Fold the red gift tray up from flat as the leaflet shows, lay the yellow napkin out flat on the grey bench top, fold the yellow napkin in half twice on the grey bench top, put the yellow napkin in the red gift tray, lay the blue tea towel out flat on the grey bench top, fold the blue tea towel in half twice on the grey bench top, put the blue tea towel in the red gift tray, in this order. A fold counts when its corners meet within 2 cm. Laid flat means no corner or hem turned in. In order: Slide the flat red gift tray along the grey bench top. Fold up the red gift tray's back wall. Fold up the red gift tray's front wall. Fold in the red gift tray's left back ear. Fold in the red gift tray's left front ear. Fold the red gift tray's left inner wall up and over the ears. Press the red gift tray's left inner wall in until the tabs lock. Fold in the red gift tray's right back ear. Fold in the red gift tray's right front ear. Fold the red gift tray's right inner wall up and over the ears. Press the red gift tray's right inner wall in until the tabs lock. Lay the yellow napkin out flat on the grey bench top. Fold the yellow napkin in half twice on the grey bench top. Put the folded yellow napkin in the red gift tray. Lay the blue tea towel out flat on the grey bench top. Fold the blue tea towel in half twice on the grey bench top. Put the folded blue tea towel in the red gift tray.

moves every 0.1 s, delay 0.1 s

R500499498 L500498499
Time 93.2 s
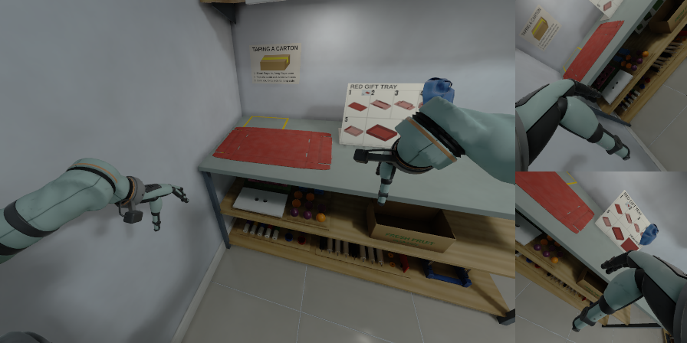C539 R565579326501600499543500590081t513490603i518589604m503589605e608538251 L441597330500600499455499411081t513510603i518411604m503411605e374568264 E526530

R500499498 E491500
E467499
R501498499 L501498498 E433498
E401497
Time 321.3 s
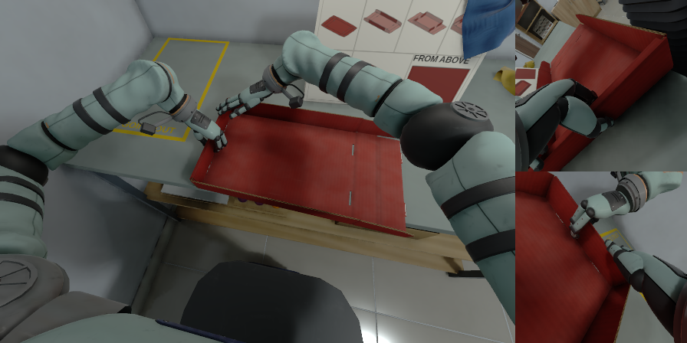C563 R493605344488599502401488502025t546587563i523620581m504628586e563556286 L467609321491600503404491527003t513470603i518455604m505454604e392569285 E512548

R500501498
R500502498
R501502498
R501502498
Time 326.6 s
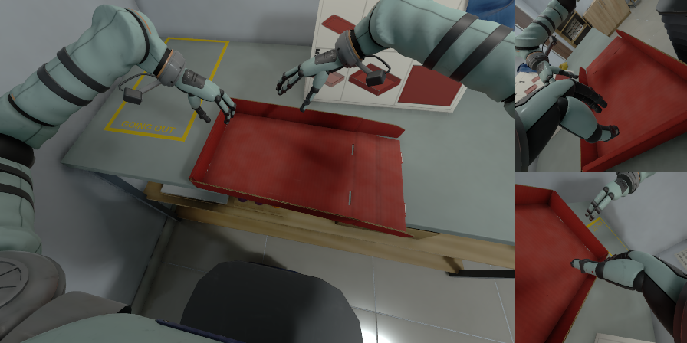C563 R527587341489599504403489523067t544516604i518594602m503598604e597546277 L475585325507600500401507512033t513484604i518438605m504438605e393560289 E512548

R501498498500501500500t474473499
hold
Rt493493498 B498500500
R500499499 B489500500
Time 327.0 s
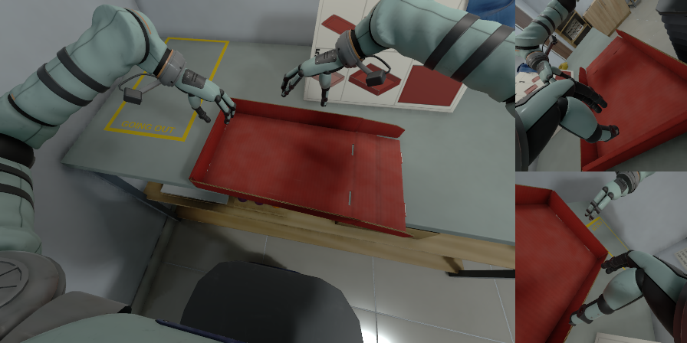C563 R527587341489599504403489524081t517490604i518590604m504590605e597545277 L475585325507600500401507512033t513484604i518438605m504438605e393560288 E512548

B475500500
B464500500
B463500499
B471500499
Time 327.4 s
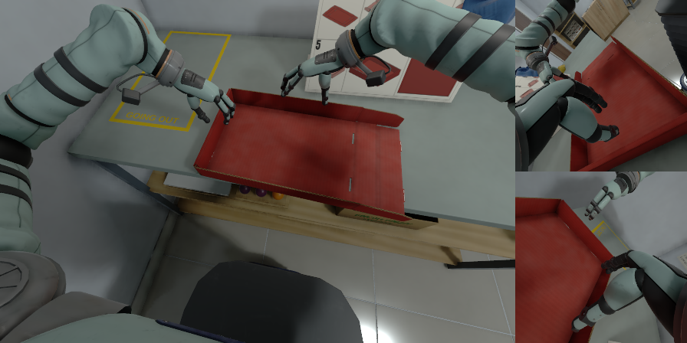C563 R527586340489599504403489524081t513489603i518590604m504590605e598545278 L475585324507600500401507512033t513484604i518438605m504438605e393559290 E512548

hold
hold
hold
hold
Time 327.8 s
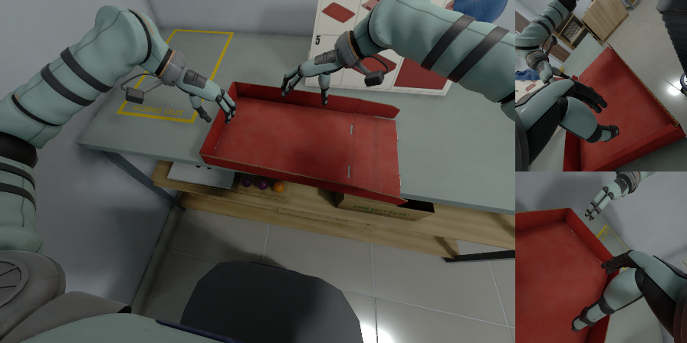C563 R527588341489599503403489524081t513489603i518590604m504590605e596546277 L475586325506600499401506512033t513484604i518438605m504438605e393560288 E512548

hold
hold
hold
hold
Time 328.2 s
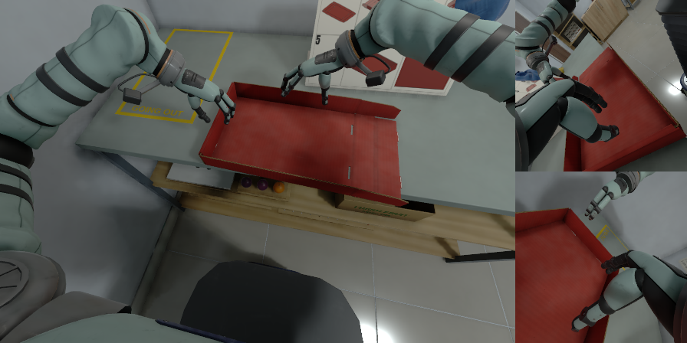C563 R527587341489599504403489524081t513489603i518590604m504590605e597546278 L475585325507600500401507512033t513484604i518438605m504438605e393560289 E512548

hold
hold
R509497499t499503501i500497501m500497500 L506499499t500497500i500503500m500503500
R519497501500501500500t499505501i500495501m500495500 L512500501500499499500t500495500i500505500m500505500
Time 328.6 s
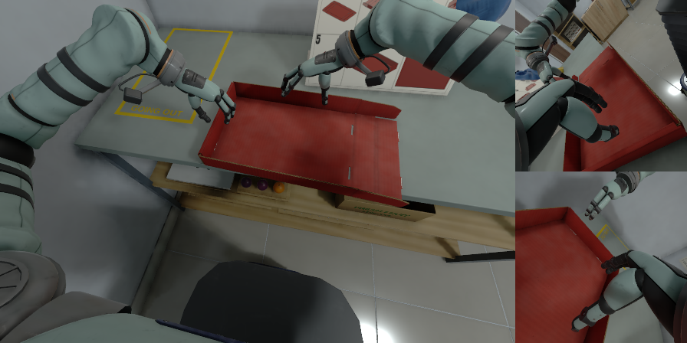C563 R529587341489599504403489523081t513490603i518589604m504589605e598546277 L476585325507600500401507512032t513483604i518439605m504438605e394560289 E512548

R529498504500503501500 L519502504500498499500i500505500
R536499505500503501500t500504501i500494501m500495500 L524504506500497499500t499496500i500505500m500505500
R539500506500503500500t500506500i500494500m500495500 L526503506500497498500t499496500i500505500m500505500
R539500505501503500500m500495500 L525502505501497498500i500505500m500505500
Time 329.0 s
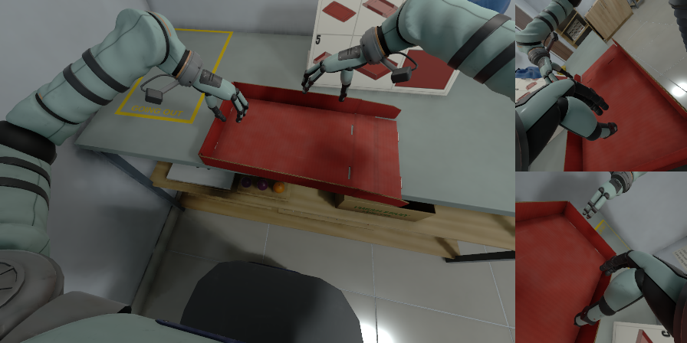C563 R541587343489599504404488527076t513494604i518583606m504584605e602547274 L484587327508600499401508509022t513478604i518444605m504443605e398562293 E512548

R539499505501504500500i500496500m500495500 L524503503501497498500t500496500i500505500m500505500
R538498505500504500500t500504500i500496500m500495500 L524503503501497498500t500496500i500505500m500505500
R538499506500503500500t500505500i500495500m500495500e504499497 L524505503500497498500t500496500i500505500m500505500
R538500506500503500500t500506500m500495500 L523507503500497498500t500496500i500506500m500505500
